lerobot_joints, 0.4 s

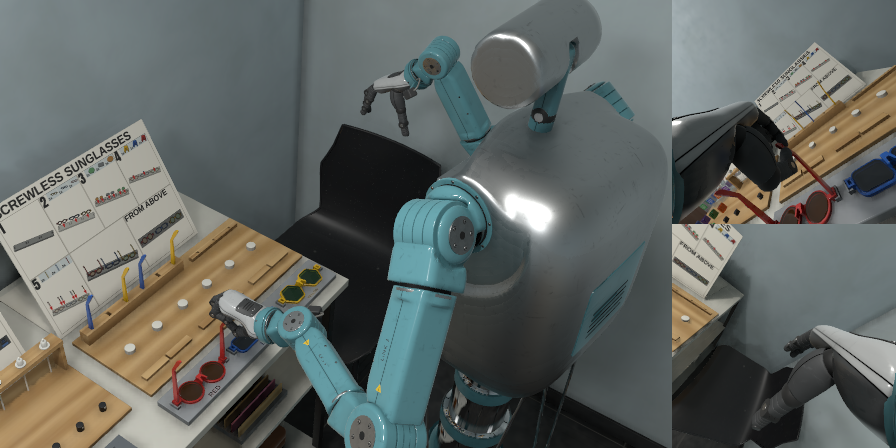R joints 34 10 -12 119 9 -111 16, 485 -201 309, 0 0 -100, 100 0 0, 96, tips 15 -12 123, 21 106 124, 4 106 125. L joints -26 37 -6 120 -32 -36 71, 394 353 131, 50 9 -86, -84 -20 -51, 0, tips 18 -36 105, 19 -54 108, 7 -45 63. Torso joints 426. Base. Camera -411 990 1264, 49 -58 -65, -72 -69 7
{"right_j1.pos": 34.4, "right_j2.pos": 9.8, "right_j3.pos": -11.6, "right_j4.pos": 119.1, "right_j5.pos": 9.1, "right_j6.pos": -111.4, "right_j7.pos": 16.0, "right_grip.pos": 100, "right_thumb_x.pos": 15.0, "right_thumb_y.pos": -11.9, "right_thumb_z.pos": 123.1, "right_index_x.pos": 21.2, "right_index_y.pos": 105.6, "right_index_z.pos": 124.3, "right_middle_x.pos": 4.0, "right_middle_y.pos": 106.1, "right_middle_z.pos": 125.3, "left_j1.pos": -25.8, "left_j2.pos": 36.9, "left_j3.pos": -6.0, "left_j4.pos": 120.0, "left_j5.pos": -32.2, "left_j6.pos": -36.5, "left_j7.pos": 70.9, "left_grip.pos": 0, "left_thumb_x.pos": 17.6, "left_thumb_y.pos": -35.8, "left_thumb_z.pos": 105.4, "left_index_x.pos": 18.8, "left_index_y.pos": -53.8, "left_index_z.pos": 107.8, "left_middle_x.pos": 6.6, "left_middle_y.pos": -44.9, "left_middle_z.pos": 63.1, "t1.pos": 426.4, "forward.pos": 0.0, "left.pos": 0.0, "turn_left.pos": 0.0}

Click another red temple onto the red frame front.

{"right_j1.pos": 34.4, "right_j2.pos": 9.8, "right_j3.pos": -11.6, "right_j4.pos": 119.1, "right_j5.pos": 9.1, "right_j6.pos": -111.4, "right_j7.pos": 16.0, "right_grip.pos": 100, "right_thumb_x.pos": 15.0, "right_thumb_y.pos": -11.9, "right_thumb_z.pos": 123.1, "right_index_x.pos": 21.2, "right_index_y.pos": 105.6, "right_index_z.pos": 124.3, "right_middle_x.pos": 4.0, "right_middle_y.pos": 106.1, "right_middle_z.pos": 125.3, "left_j1.pos": -25.9, "left_j2.pos": 37.0, "left_j3.pos": -5.9, "left_j4.pos": 120.0, "left_j5.pos": -32.2, "left_j6.pos": -36.4, "left_j7.pos": 70.9, "left_grip.pos": 4, "left_thumb_x.pos": 17.6, "left_thumb_y.pos": -31.6, "left_thumb_z.pos": 106.0, "left_index_x.pos": 18.7, "left_index_y.pos": -57.7, "left_index_z.pos": 108.1, "left_middle_x.pos": 6.6, "left_middle_y.pos": -45.0, "left_middle_z.pos": 63.1, "t1.pos": 426.3, "forward.pos": 0.0, "left.pos": 0.0, "turn_left.pos": 0.0}
